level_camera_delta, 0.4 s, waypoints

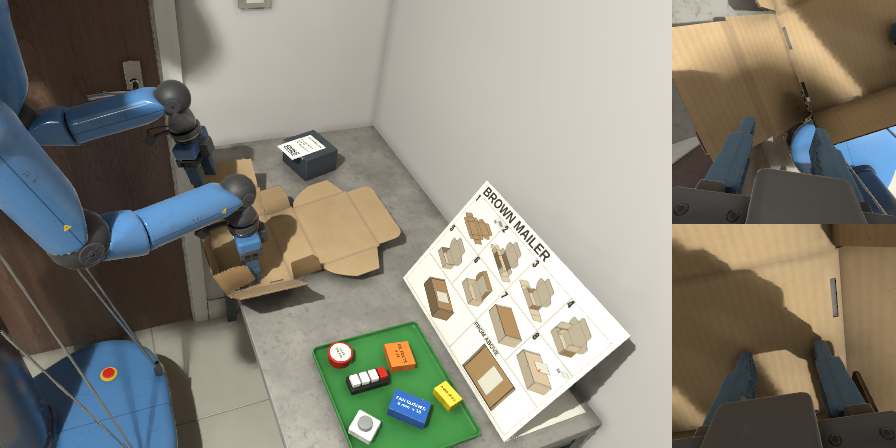R -116 910 857, 10 99 4, 37 0 -93, 55. L -242 802 1033, 23 97 5, -16 9 -98, 53. Base. Camera 1726, 6 66 75, 100 -9 0

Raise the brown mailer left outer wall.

R498511497500499500501 L581504519507570522540 B500500500
